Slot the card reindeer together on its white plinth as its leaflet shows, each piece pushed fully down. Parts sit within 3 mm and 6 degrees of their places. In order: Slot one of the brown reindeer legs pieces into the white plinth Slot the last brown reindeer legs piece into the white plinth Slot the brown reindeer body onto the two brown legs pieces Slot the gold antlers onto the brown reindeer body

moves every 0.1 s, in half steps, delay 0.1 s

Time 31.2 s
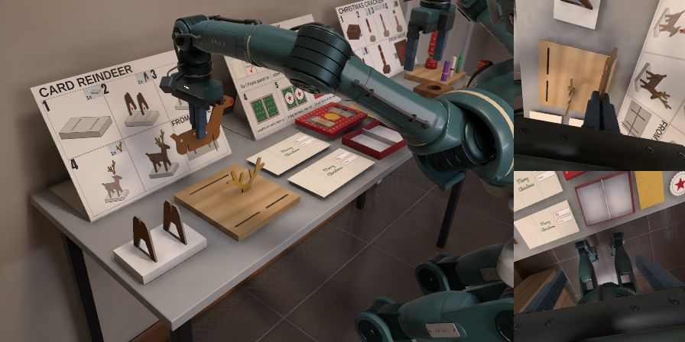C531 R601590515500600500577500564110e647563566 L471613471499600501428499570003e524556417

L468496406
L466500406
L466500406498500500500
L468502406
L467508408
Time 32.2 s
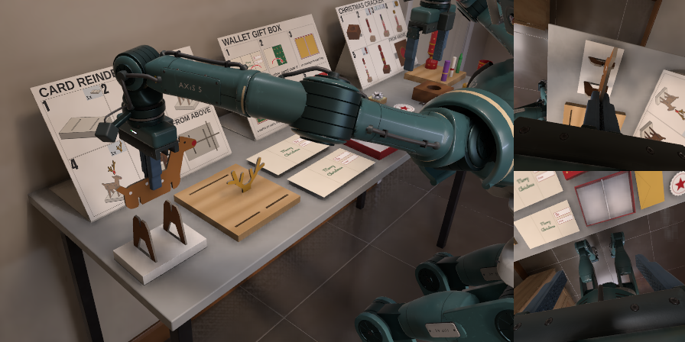C531 R601590515500600500577500564110e647563566 L456618426499600500429499570003e525567396

hold
hold
L500508502
L500518502
L500518500
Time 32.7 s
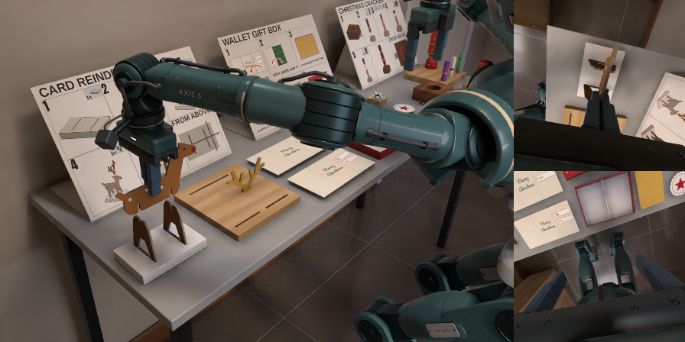C531 R601590515500600500577500564110e647563566 L456619425499600500429499570003e525568396

L500514500
L500514500
L500516498
hold
L500502500
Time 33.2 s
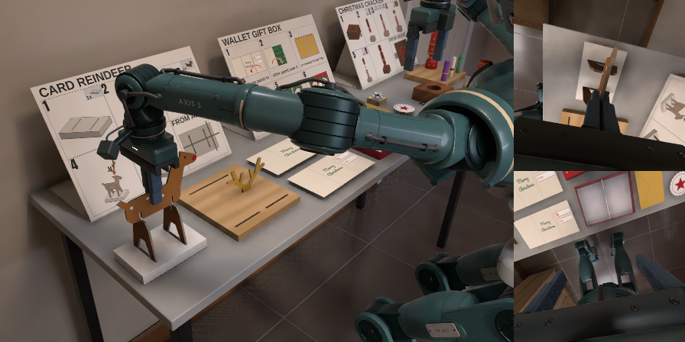C531 R601590515500600500577500564110e647563566 L456624425499600500429499570003e525570395

hold
hold
L498510500
L498518500
L500522500
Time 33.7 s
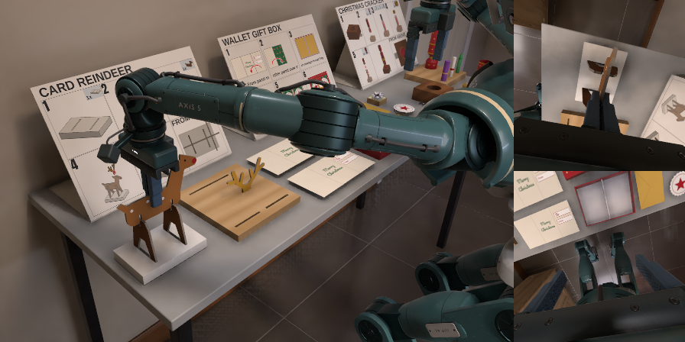C531 R601590515500600500577500564110e647563566 L455625425499600500429499570003e525570395

L500520500
L500520500
L500520500
L500518500
L500512500
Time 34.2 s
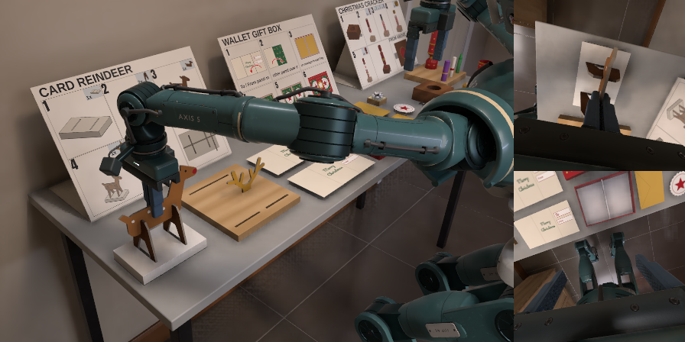C531 R601590515500600500577500564110e647563566 L455631425499600500429499570003e524573394

L500506500
hold
hold
L500502500500500500529
L500500500
L500498500
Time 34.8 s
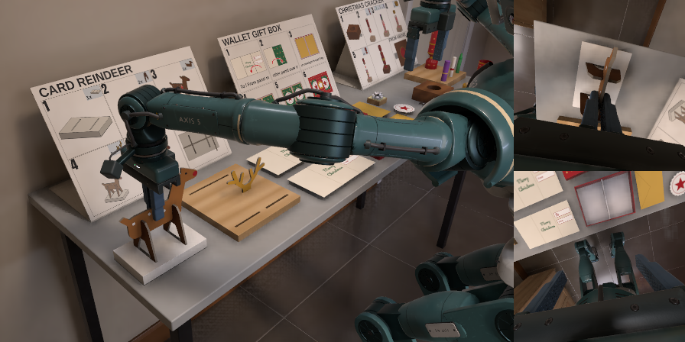C531 R601590515500600500577500564110e647563566 L455632425499600500429499570006e524573394

hold
hold
hold
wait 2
L498462500
L500424502
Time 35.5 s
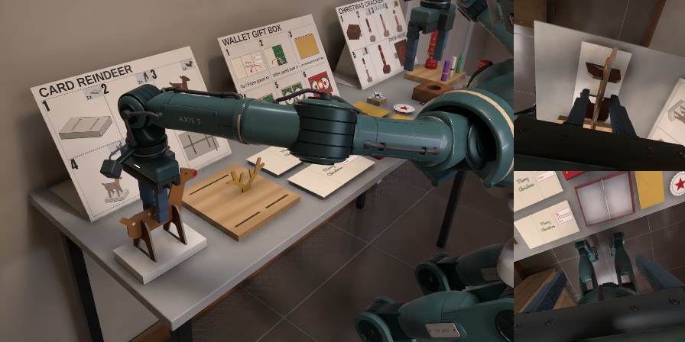C531 R601590515500600500577500564110e647563566 L455632425499600500429499570032e524573394

L507404509
L514406520
L532422540e515456514
L548442559
L559466571
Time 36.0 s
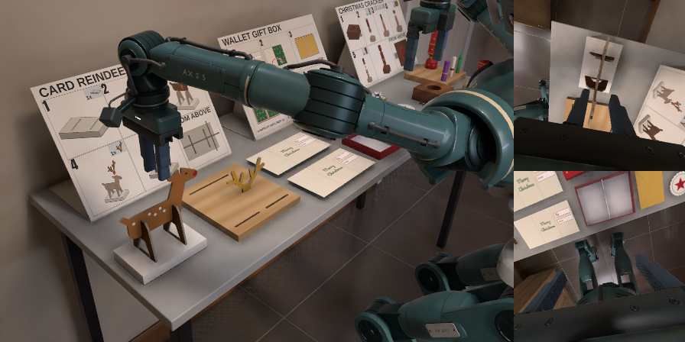C531 R601590515500600500577500564110e647563566 L459610430499600500429499570032e527563397

L564488577
L566498581
L568500581
L566502579
L566506579502498498500
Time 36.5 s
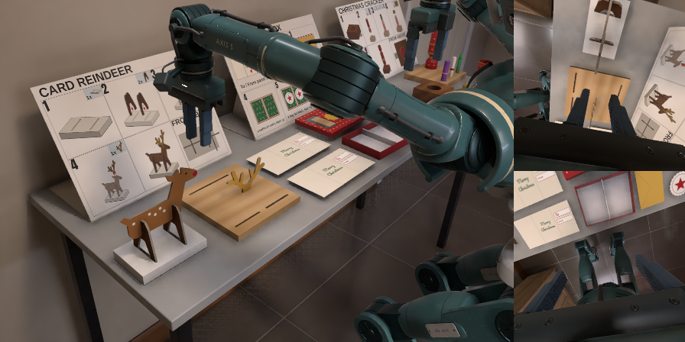C531 R601590515500600500577500564110e647563566 L477605451499600500429499570032e530556398

L563526575
L555548568
L539572550
L525586531
L513586513
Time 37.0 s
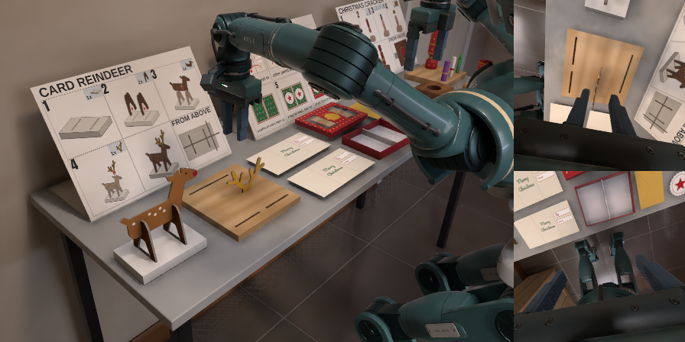C531 R601590515500600500577500564110e647563566 L491612469499600500428499570032e529553405

L506570505
L502540502
L500514500
hold
hold
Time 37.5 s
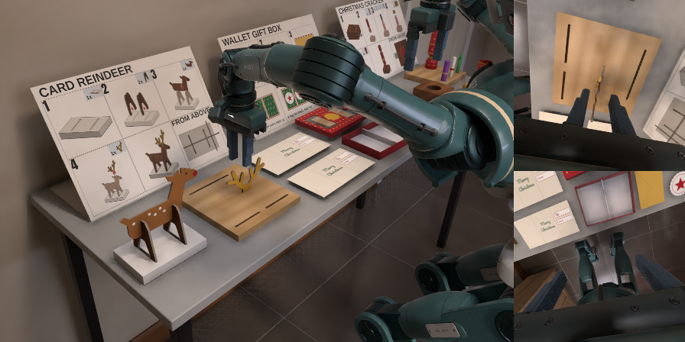C531 R601590515500600500577500564110e647563566 L494630472499600500428499570032e527557407

L500528500
L500556500
L500566498
L500558498
L500546500
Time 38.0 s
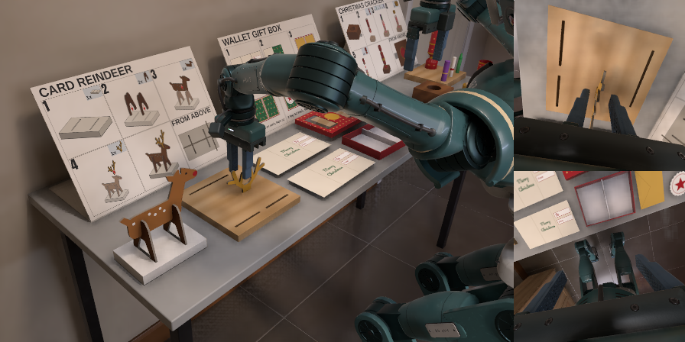C531 R601590515500600500577500564110e647563566 L494638472500600501428499570032e524560408

L500532500
L500516500
L500506500
hold
hold
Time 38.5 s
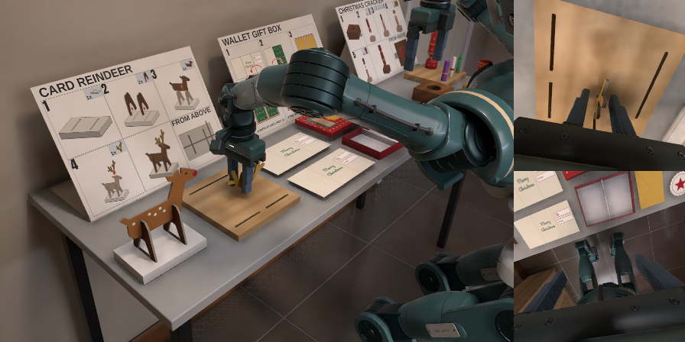C531 R601590515500600500577500564110e647563566 L494647472500600501428499570032e523562409

L500498500500500500468
hold
hold
hold
hold
